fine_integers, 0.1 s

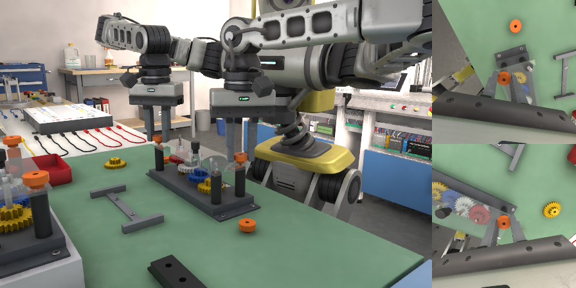R 354 -109 99, 0 0 -100, 46 -89 0, 26. L 340 122 100, 0 0 -100, 76 -65 0, 26. Base. Camera 817 516 285, -70 -67 -26, -69 72 0
35420,-10891,9920,-30519,-7409,55,2615,34047,12203,10019,28536,13090,37,2608,0,0,0

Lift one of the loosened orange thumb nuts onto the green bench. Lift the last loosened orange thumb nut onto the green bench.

35409,-10873,9899,-28015,-14210,53,11,34037,12156,10019,24576,19486,14,17,-1,14,-1
